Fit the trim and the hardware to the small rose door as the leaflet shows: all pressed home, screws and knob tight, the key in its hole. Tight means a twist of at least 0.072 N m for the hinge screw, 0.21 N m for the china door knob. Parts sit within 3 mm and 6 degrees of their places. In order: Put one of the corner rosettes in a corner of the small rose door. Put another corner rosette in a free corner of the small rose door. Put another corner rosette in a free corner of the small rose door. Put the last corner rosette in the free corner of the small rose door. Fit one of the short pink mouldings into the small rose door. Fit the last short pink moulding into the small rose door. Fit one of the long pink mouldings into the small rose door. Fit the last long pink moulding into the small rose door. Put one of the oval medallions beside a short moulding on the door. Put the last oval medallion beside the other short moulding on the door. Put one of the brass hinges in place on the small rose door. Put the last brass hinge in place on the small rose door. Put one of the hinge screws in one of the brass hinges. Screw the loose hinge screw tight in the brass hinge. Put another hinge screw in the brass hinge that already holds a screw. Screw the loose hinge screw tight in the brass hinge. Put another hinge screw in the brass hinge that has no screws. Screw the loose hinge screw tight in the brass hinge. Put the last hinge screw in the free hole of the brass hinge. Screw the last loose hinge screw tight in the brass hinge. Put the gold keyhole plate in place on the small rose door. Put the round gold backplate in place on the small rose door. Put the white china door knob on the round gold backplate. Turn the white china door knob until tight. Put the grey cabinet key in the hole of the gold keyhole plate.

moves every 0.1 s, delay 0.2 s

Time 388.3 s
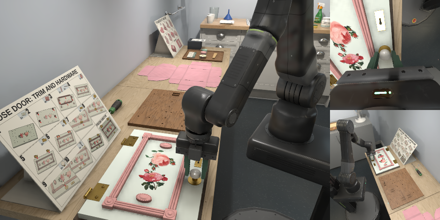C528 R523631395500600500600500490036e569493412

R500500501500449500500
R501500501500449500500
R501499501500450500500
R500499500500450500500
R500500501500450500500
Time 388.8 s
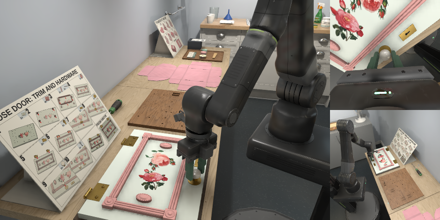C528 R523631395499600500564500577036e569493413

R501500501500450500500
R501499501500449500500
R500499500500449500500
R500499500500450500500
R501500501500450500500
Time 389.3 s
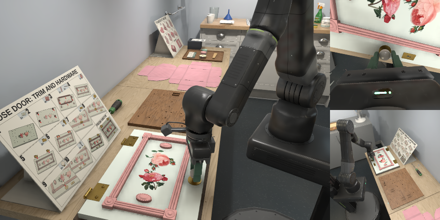C528 R523631395499600500472500596036e569493413

R501500501500450500500
R501500501501450500500
R500499501500449500500
R500499501500449500500
R500499501500450500500
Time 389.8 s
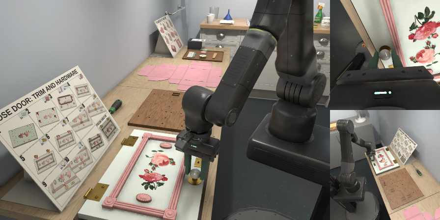C528 R523631395500600500405500532036e569493413

R501500500500450500500
R501500501500450500500
R501500501500450500500
R500499501500449500500
R500499501499449500500
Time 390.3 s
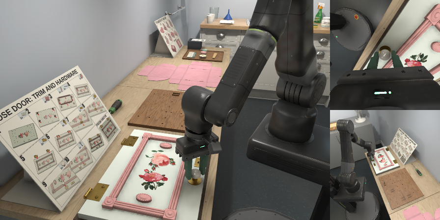C528 R523631395500600500420500440036e568493413

R501499501499453500463
R501500501500469500500
hold
R500499500500516500500
R500499501500540500500
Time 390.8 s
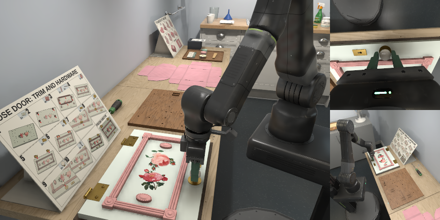C528 R523631395501600500484500401030e568493413

R500499501500549501500
R500500501500550501500
R500500501500551500500
R500500501500551500500
R500500501500550500500
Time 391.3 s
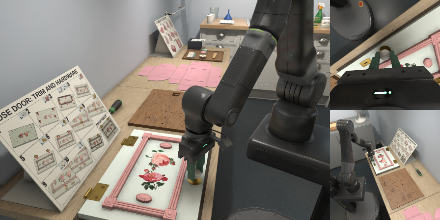C528 R523631395500600500420500440029e568493413

R500499501500550500500
R501500501500551500500
R501500501500551500500
R501500501500550500500
R501500501500550500500
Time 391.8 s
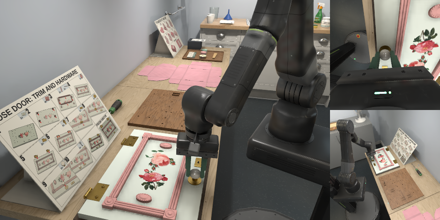C528 R523631395500600500406500533029e569493413

R501500501500550500500
R501500501500551500500
R501500501500551500500
R501500501500550500500
R501500501500550500500
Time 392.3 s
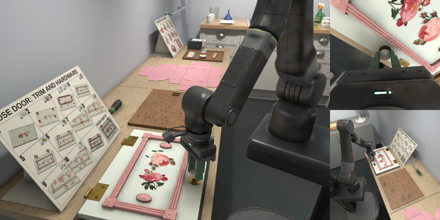C528 R523631395500600500474500597029e569493413

R501499501500551500500
R501499501500551500500
R501500501500550500500
R501500501500550500500
R501500501500550500500
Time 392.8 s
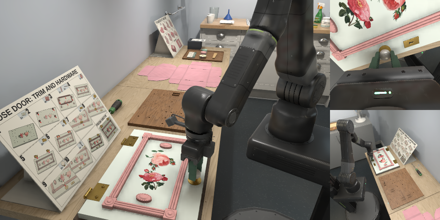C528 R523631395500600500565500576029e569493413

R501500501500550500500
R501499500500551500500
R501500500500551500500
R501500500500547500514
R501499501500532500507
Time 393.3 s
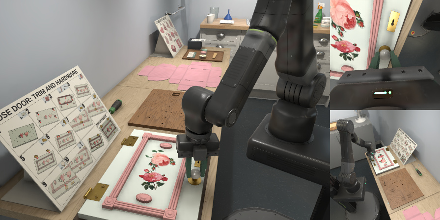C528 R523631395500600500599500489029e568493412

R500499501500515500500
R500499501500505500500
hold
R501500500
R501500500
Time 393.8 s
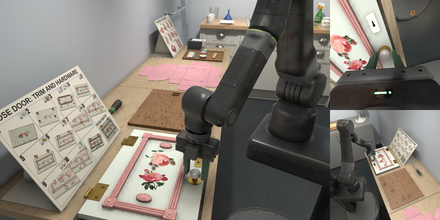C528 R523631395500600500587500450036e568493413

hold
hold
R500499501500478500500
R500499501500455500500
R500500501500448500500
R501500501500448500500
